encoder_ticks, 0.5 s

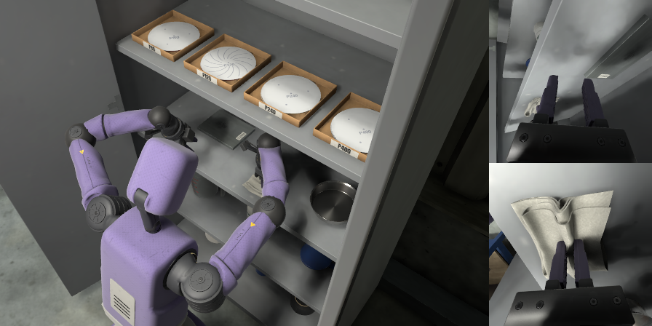R joints 112 7 -92 51 -84 93 -44, 501 -29 16, 0 0 -100, 100 -3 0, 8. L joints 144 67 -117 113 95 -68 -24, 440 217 78, 45 -16 -88, 85 40 36, 30. Torso joints 131. Camera -225 -531 1110, 51 42 -75, 63 -78 0
3318,2125,1001,2625,1096,3111,1547,8,3690,2814,718,3332,3133,1274,1775,30,131

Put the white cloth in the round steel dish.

3340,2159,1001,2709,1079,3093,1606,6,3690,2814,719,3333,3133,1273,1775,30,131
